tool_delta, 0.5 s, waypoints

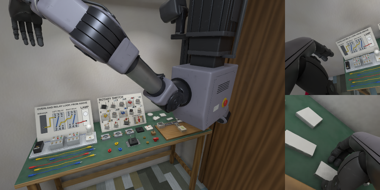R 368 728 1278, 0 100 0, -32 0 95, 39, tips 15 20 124, 23 74 125, 5 74 126, -11 40 66, -27 38 59. L -380 7 551, 0 100 0, 66 0 -75, 96, tips 15 12 123, 26 -105 124, 5 -106 125, -16 -106 122, -40 -102 103. Base. Camera 746, 0 35 94, 100 -1 0

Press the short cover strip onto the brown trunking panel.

R500500503500500500501t501500500i500500500m500500499r500500500l500500500 L500500500 B500500500
